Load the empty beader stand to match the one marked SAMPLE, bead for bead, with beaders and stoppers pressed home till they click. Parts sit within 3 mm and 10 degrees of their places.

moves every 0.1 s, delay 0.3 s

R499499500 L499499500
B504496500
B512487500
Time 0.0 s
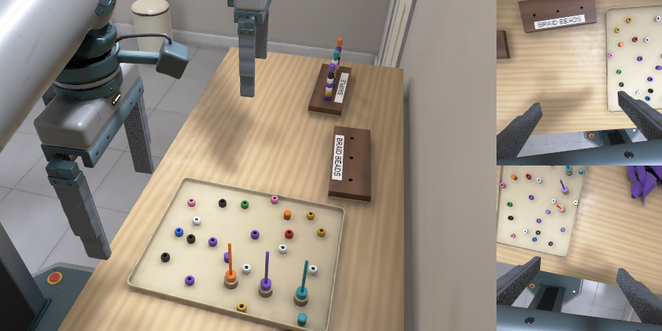C543 R464599341499600500481500402128e430555267 L505607433500600500480500402128e475559509

B522478501
B525475501
B521479500
L498499500
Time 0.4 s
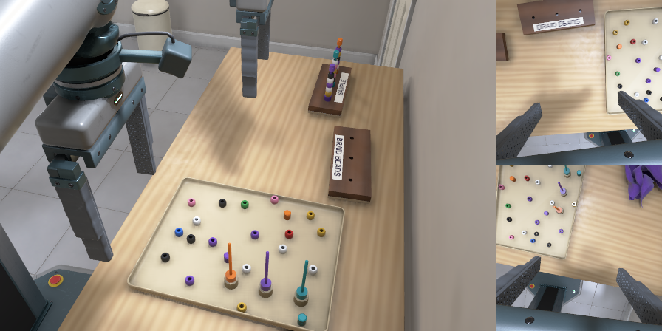C543 R466598339499600500481499402128e432555264 L507607430500600500480500402128e477559507

hold
hold
hold
hold
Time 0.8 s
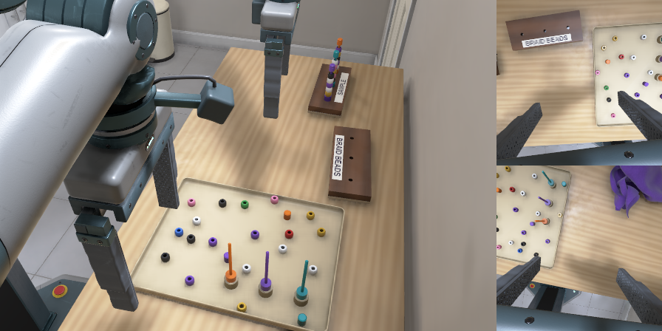C543 R473600327498600501481501402128e438555255 L514608418499600501480501402128e483559497

hold
hold
hold
hold
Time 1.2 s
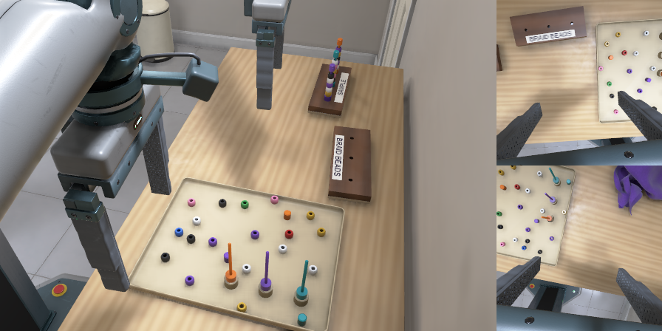C543 R471599331499600500481500402128e438554256 L513607422500600500480500402128e482559498

hold
hold
hold
R498497495e497496498 L498501494500499500460
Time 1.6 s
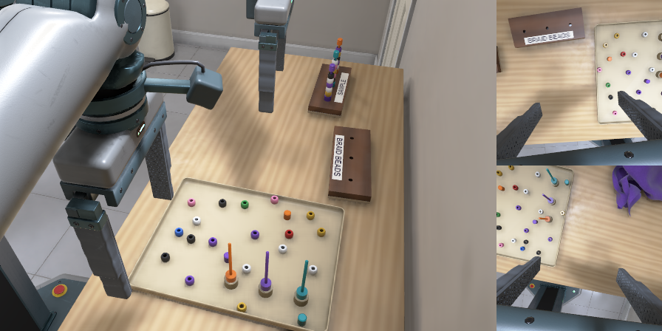C543 R472599330499600500481500402128e438554255 L513607421500600500480500402128e483559498

R496492490e491489493 L495503487500499500460e504494490
R492484481e480478486 L491508473500497500460e509490482
R489478473e472471481 L488512461500496500460e513494471
R487472463e464472476 L486517449500494500460e518502459
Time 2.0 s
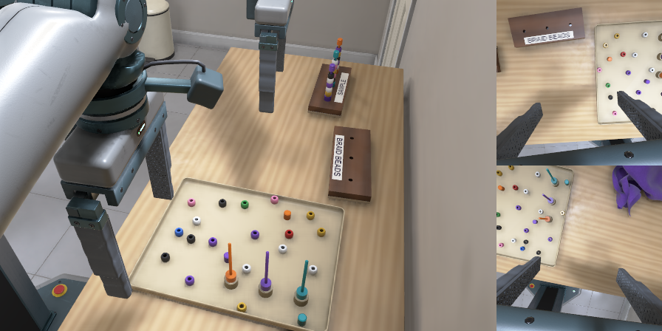C543 R472599329499600500481500402128e438554255 L513608420500600500481500402110e483559498

R486469456e458473475 L485520442500494500473e520508453
R486467452e458480475 L484521439500494500500e517509448
R485465452e457479478 L483520439499494499500
R485465453e458480481 L482520441499493499500
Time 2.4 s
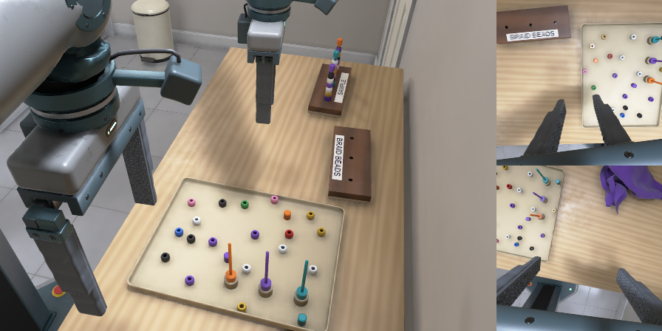C543 R468591319499600500481500402128e428545249 L509613406500600500486500401032e486556489

R486466455e459478485 L482521443499493500500
R489475467e470485490 L483521443500493500500
R494484481e484490496 L483520442499494500500
Re496497499 L484520442499493499500
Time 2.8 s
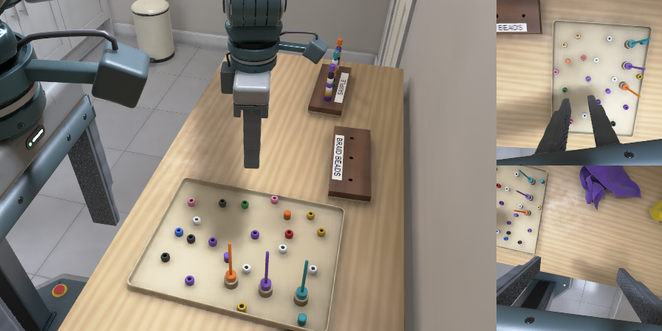C543 R463579302499600501481501402128e412537240 L503620385500600501494501400029e492559470

R499497499 L486519446499494499500
L489514460499495500500
L493507477
L496502492
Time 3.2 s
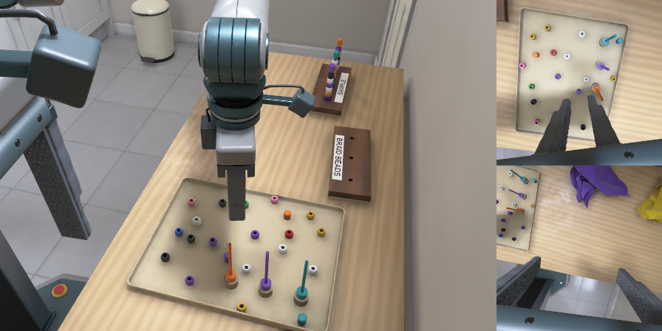C543 R461574295499600501481501402128e403533238 L497628364500600501503501400029e494563451

hold
hold
hold
hold
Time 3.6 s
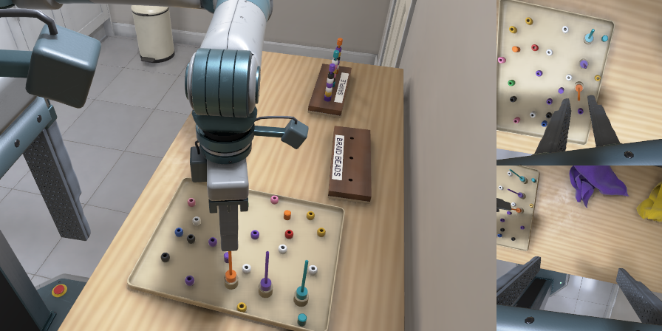C543 R461574294499600500481500402128e404533238 L494631355500600500506500400029e494565440

hold
R499499501
R499498502 L499498502
L498498503
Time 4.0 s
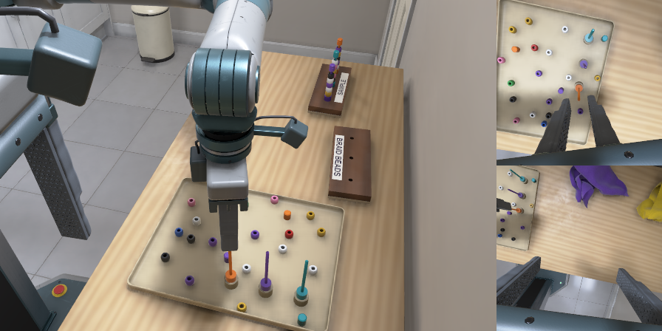C543 R461574294499600500481500402128e404533238 L494631355500600500506500400029e494566440

R498498503
hold
hold
hold
L500505500
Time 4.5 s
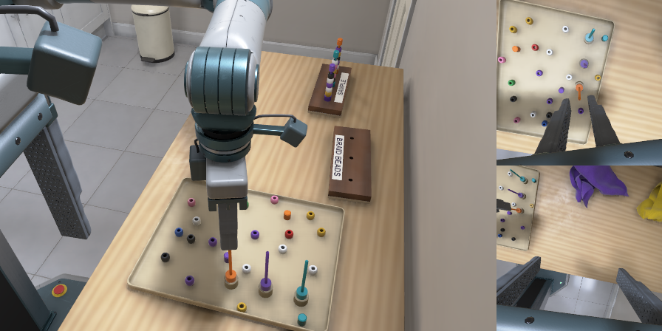C543 R461574295499600500481500402128e404533238 L494631356500600500506500400029e494565440

L500513500
L500526501
L499536502
L499544501
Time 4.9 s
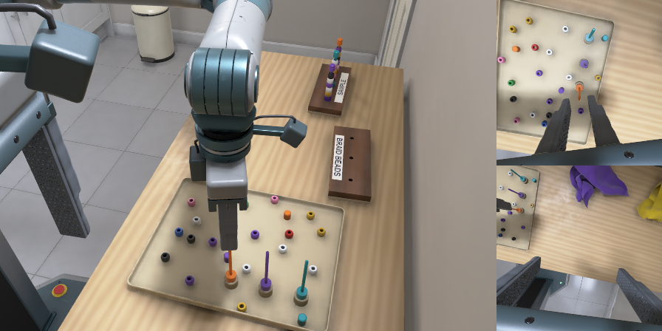C543 R461574295499600500481500402128e404533238 L494632356500600500506500400029e494566440

L499546501
R499499501 L499542500
L498535501500500499500
L498524501
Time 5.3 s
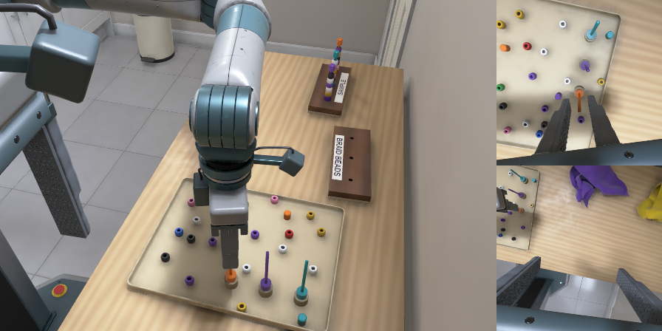C543 R461574295499600500481500402128e404533238 L494645356499600500506500400029e494573440

L499514501
hold
hold
hold
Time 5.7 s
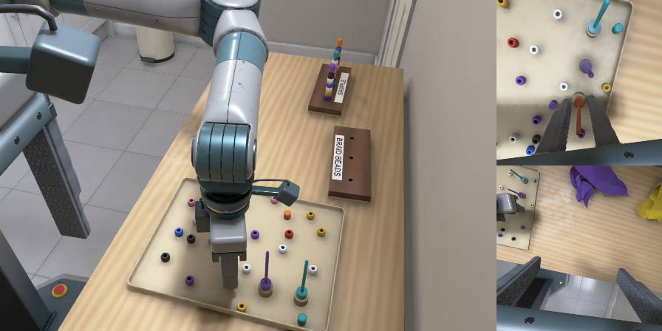C543 R461574295499600500481500402128e404533238 L494657355500600501506501400029e493580439

L499499501500500500471
hold
hold
hold
hold
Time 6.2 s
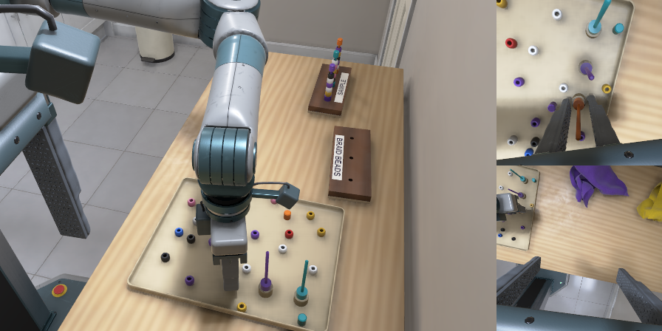C543 R461574295499600500481500402128e404533238 L494658355500600500506500400017e493581439

hold
L499488501
L501477502
L508467508
L516465516
L527475528500499500500
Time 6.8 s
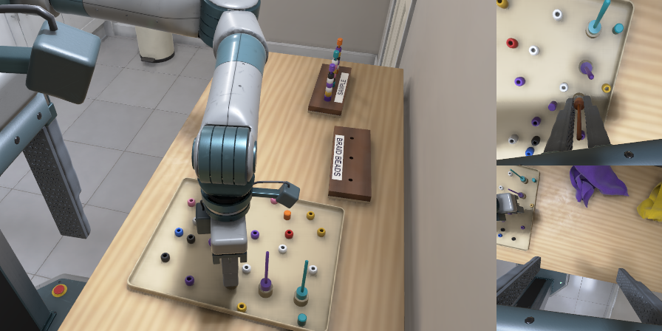C543 R461574295499600500481500402128e404533238 L494656355500600500506500400016e493581439

L536487537
L541497543500498500500
L543500544
L543500543
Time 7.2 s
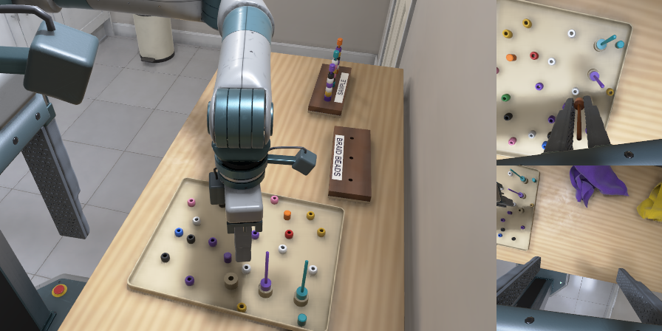C543 R461574295499600500481500402128e404533238 L501646361500600500506500400016e494574444

L543500543500499500500
L543500544
L543500545500499499500
L543500545500499499500
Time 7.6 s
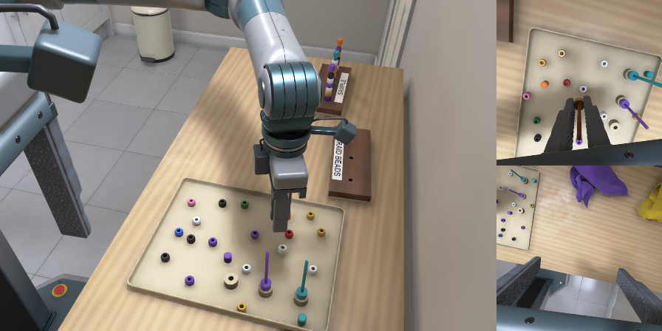C543 R461574295499600500481500402128e404533238 L517646376500600500508500400016e494574456

L543499545500498499500
L543499545
L543500546
L543501546501499499500
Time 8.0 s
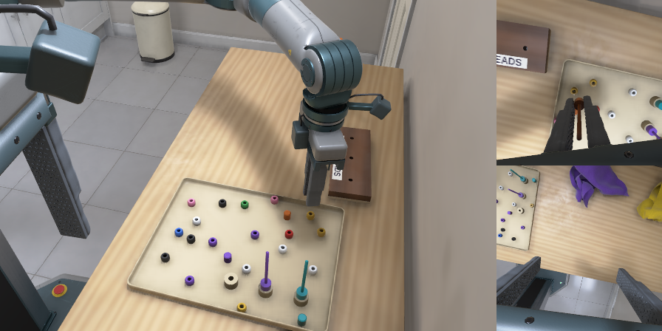C543 R461574295499600500481500402128e403533238 L533646391500600500509500400016e493573465

L540501543
L530500532
L518499519500499499500
hold
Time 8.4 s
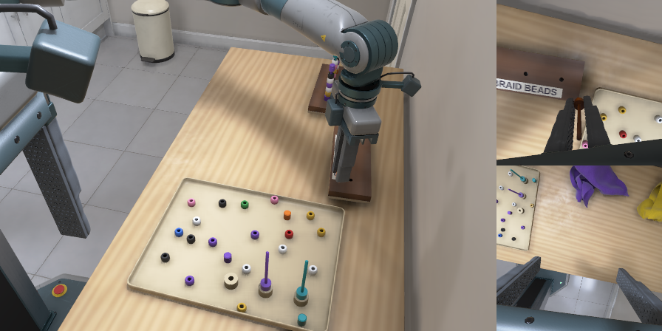C543 R461574295499600500481500402128e403533238 L549646407499600500510500401016e492573470

L502498503
hold
L499499501
hold
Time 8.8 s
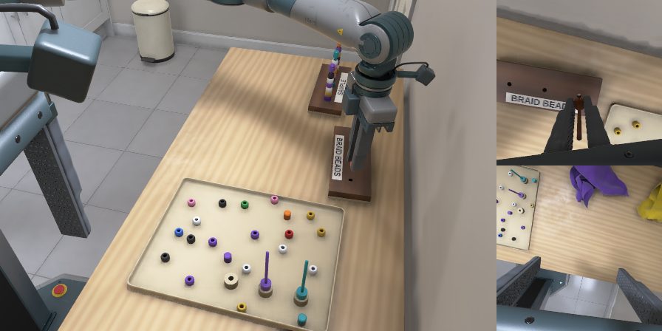C543 R461574295499600500481500402128e403533238 L555646413500600500511500401016e492573470

hold
hold
hold
L498499500
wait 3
L498508501
L497517501
L498522501
L499520501
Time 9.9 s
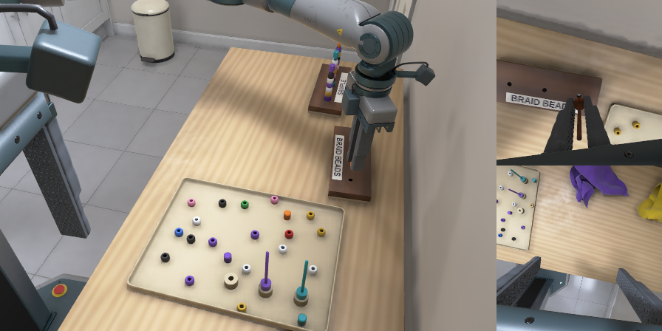C543 R461574295499600500481500402128e403533238 L555646413500600500511500401016e492573470

L499516500
L498514501
L498514500
L498514500
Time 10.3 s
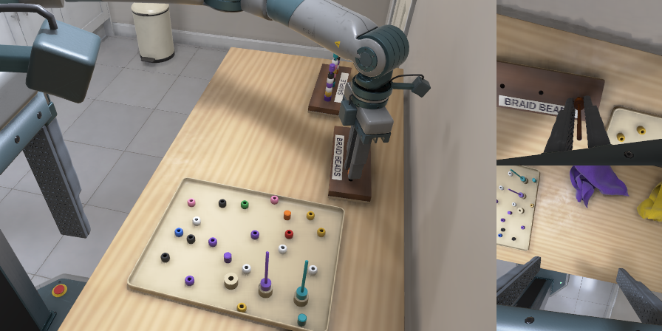C543 R461574295499600500481500402128e403533238 L555653413500600500511500401016e492576469

L498513500
L498509500
L499505500
L499502500500501501515
